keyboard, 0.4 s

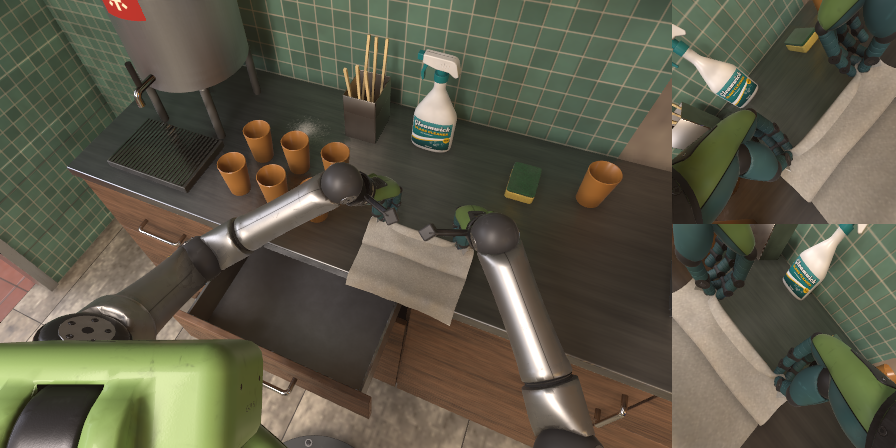R 207 803 488, 0 100 0, 9 0 100, 0, tips 17 44 122, 22 57 126, 4 54 124, -12 50 122, -27 52 109. L 54 803 562, -1 100 -1, -71 -1 -71, 0, tips 16 -46 121, 20 -59 126, 4 -55 124, -12 -52 122, -27 -54 109. Camera 1771, -5 82 56, 100 7 0

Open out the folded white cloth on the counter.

R> d11 f34 w31 L> d17 f34 w29
